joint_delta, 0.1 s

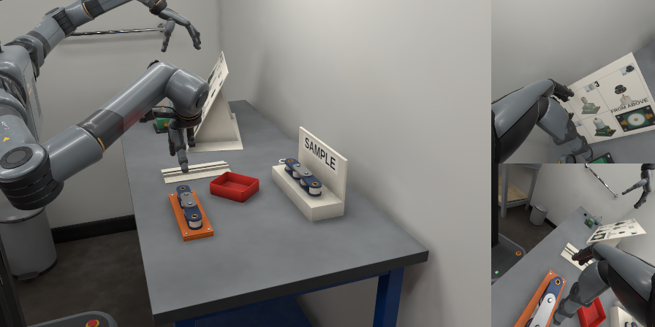R joints 17 74 -2 120 112 -84 -47, 458 -260 136, 1 0 -100, 5 100 0, 96, tips 17 -13 122, 29 105 124, 6 107 125, -13 40 67. L joints 83 88 -56 91 -91 76 -154, 592 282 322, 1 0 -100, -100 0 -1, 96, tips 17 13 122, 29 -106 123, 6 -107 125, -18 -107 121. Torso joints 645. Base. Camera 273 -1265 560, 31 86 -40, 94 -34 -2

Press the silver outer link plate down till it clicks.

done
